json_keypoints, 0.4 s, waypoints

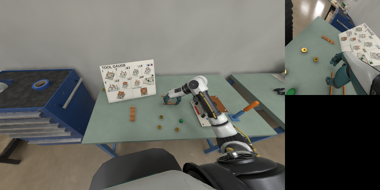R 419 -302 962, 0 0 -100, 39 92 0, 46, tips 15 17 124, 24 77 126, 7 78 126, -10 40 66, -21 39 60. Base. Head -12 48. Camera 73 -21 1502, 65 -14 -75, -21 -98 0
{"arm": {"points": [419.6, -301.4, 1081.8, 406.1, -331.8, 961.9, 432.0, -271.5, 961.7], "thumb": [14.9, 16.8, 124.2], "index": [23.8, 77.1, 125.5], "middle": [6.6, 77.7, 125.7], "ring": [-9.7, 39.8, 66.3], "little": [-21.2, 39.0, 59.6]}, "base": [0.0, 0.0, 0.000], "head": [-0.210, 0.838]}

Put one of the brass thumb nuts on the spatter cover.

{"arm": {"points": [423.5, -303.2, 1079.7, 409.6, -333.5, 959.8, 435.6, -273.0, 959.6], "thumb": [15.0, 16.6, 124.2], "index": [23.8, 77.2, 125.5], "ring": [-9.7, 39.9, 66.4], "little": [-20.7, 39.4, 59.7]}, "base": [-7.5, 4.9, -0.016]}
